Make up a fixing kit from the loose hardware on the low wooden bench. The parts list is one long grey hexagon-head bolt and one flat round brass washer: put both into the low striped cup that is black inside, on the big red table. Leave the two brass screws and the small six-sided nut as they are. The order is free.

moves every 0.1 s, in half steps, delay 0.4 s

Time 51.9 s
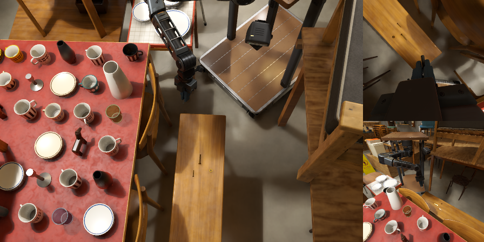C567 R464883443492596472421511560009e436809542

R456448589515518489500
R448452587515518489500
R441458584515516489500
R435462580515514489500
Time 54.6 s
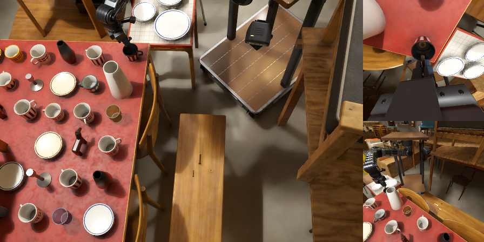C567 R396862509515599507457500590009e442802576

R502552500
R502560500500500500500
R502556500
R502546500
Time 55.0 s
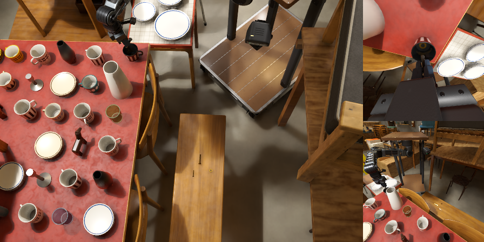C567 R396865509516598507457500590009e441802576

R502534500
R502524500500500500514
R502510500500500500507
R502500500
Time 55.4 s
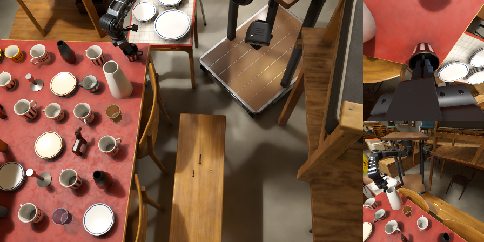C567 R396878509516598507457500590009e440809576

hold
hold
hold
hold
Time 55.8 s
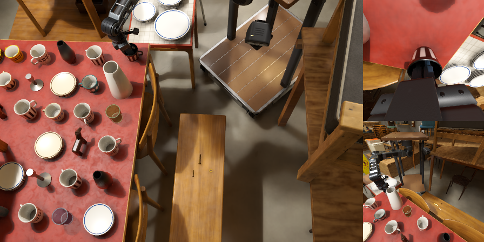C567 R396883509516598507457500590009e440812576

hold
R502482500
R502464500
R500444500
R500428500500500500540
R502416500500500500540
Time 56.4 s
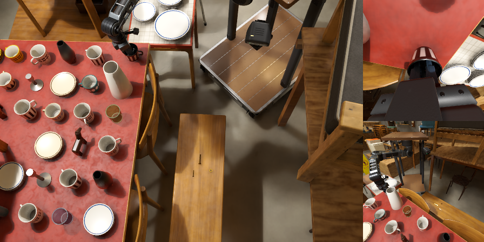C567 R396883509516598507457500590016e440812576

R502412502500500500540
R502418502500500500540
R502428500500500500540
R502446500500500500540
